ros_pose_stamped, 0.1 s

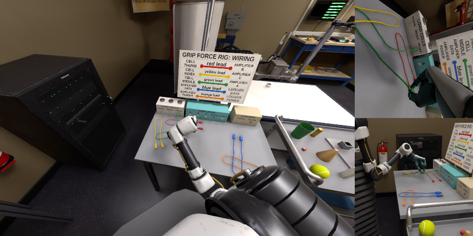R 420 -366 74, -14 -48 -87, 96 -27 0, 0, tips 15 36 124, 16 58 125, 7 44 67, -10 40 59, -21 40 54. Base. Camera 67 -44 650, 61 -35 -71, -50 -87 0
pose: {position: {x: 0.4203, y: -0.3665, z: 0.0737}, orientation: {x: 0.770, y: 0.584, z: -0.207, w: 0.154}}
gripper: {position: 0.0003}
thumb: {thumb_x: 0.0151, thumb_y: 0.0360, thumb_z: 0.1238}
index: {index_x: 0.0158, index_y: 0.0583, index_z: 0.1254}
middle: {middle_x: 0.0066, middle_y: 0.0443, middle_z: 0.0666}
ring: {ring_x: -0.0096, ring_y: 0.0403, ring_z: 0.0590}
little: {little_x: -0.0213, little_y: 0.0400, little_z: 0.0535}
base: {forward: 0.0000, left: 0.0000, turn_left: 0.000}

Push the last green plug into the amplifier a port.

pose: {position: {x: 0.4407, y: -0.3725, z: 0.0761}, orientation: {x: 0.690, y: 0.676, z: -0.185, w: 0.178}}
gripper: {position: 0.0000}
thumb: {thumb_x: 0.0161, thumb_y: 0.0500, thumb_z: 0.1198}
index: {index_x: 0.0178, index_y: 0.0443, index_z: 0.1204}
middle: {middle_x: 0.0066, middle_y: 0.0443, middle_z: 0.0636}
ring: {ring_x: -0.0097, ring_y: 0.0412, ring_z: 0.0568}
little: {little_x: -0.0212, little_y: 0.0407, little_z: 0.0523}
